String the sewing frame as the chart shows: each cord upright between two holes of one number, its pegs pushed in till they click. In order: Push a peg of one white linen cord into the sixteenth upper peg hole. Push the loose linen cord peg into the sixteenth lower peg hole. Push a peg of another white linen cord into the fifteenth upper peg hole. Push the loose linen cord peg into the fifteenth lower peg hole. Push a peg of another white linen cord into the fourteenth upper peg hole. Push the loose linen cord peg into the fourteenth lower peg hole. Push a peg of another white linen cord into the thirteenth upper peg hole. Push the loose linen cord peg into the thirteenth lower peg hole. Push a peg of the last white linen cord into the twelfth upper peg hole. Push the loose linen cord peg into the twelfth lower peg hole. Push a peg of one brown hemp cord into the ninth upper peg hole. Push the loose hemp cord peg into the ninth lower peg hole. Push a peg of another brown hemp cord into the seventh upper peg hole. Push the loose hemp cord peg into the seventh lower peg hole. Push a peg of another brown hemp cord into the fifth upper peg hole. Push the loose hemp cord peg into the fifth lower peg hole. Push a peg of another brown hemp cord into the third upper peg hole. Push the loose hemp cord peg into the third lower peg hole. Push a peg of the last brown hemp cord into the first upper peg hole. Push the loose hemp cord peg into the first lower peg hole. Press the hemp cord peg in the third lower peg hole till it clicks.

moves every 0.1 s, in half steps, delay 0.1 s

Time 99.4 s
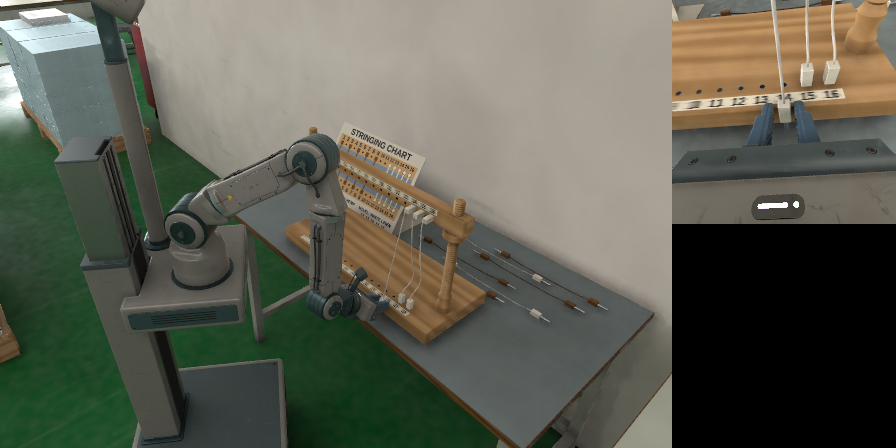C533 R532728506567550555564499423024e487613494

hold
R500500498
hold
hold
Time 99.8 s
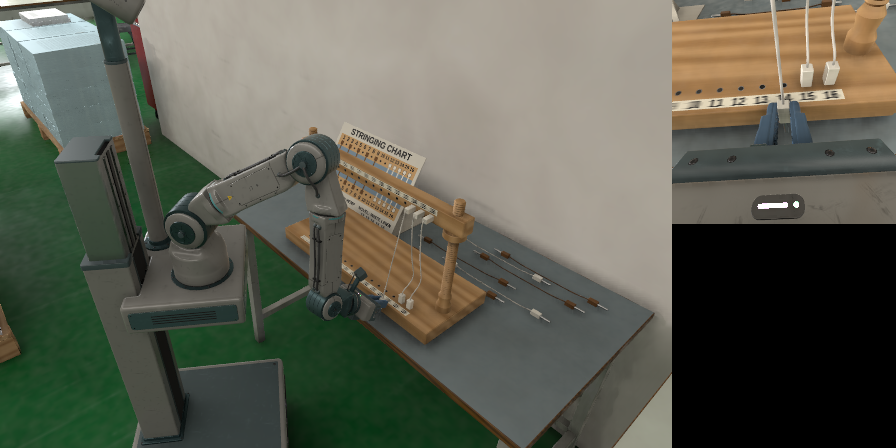C533 R532728506567549555564499423013e487613494

hold
R500498500502500500500
R502492500
R502484502504500496500
R500474502505500493500
R500468500509500491500
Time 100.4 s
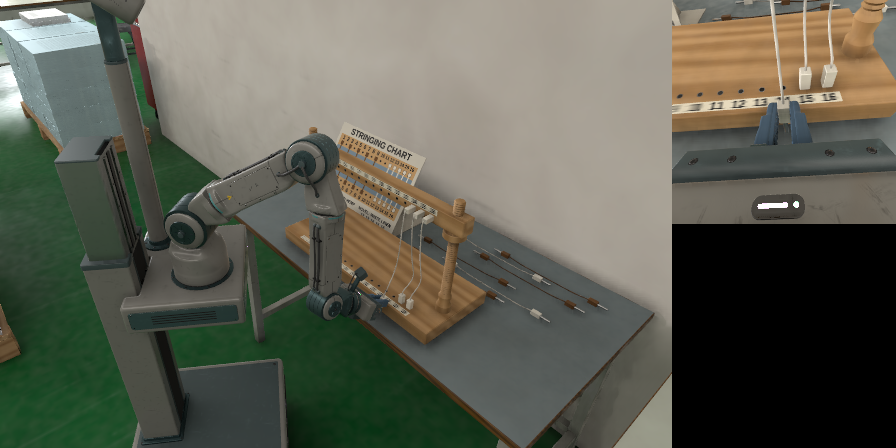C533 R532726506568547556564499423013e486612493

R500460500511500489500
R502462502509500489500
R507466505507500491500
R513476511505500493500
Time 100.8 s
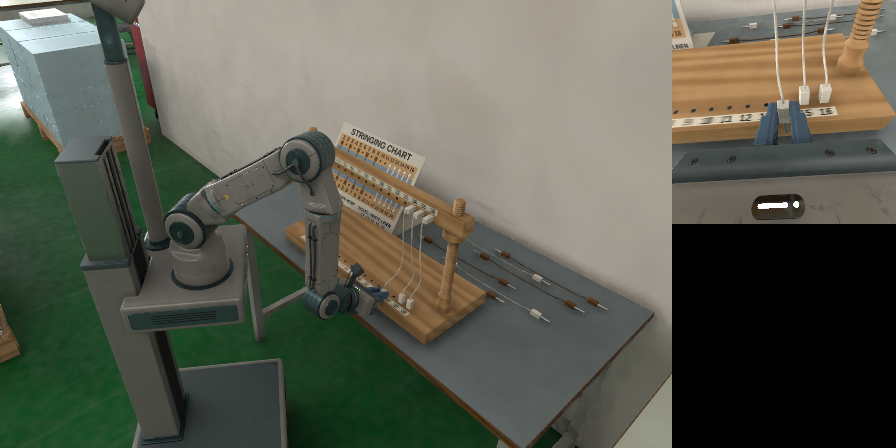C533 R532718506571538559564500423013e483610491

R520486514504500496500
R522492518
R522494520
R520494518
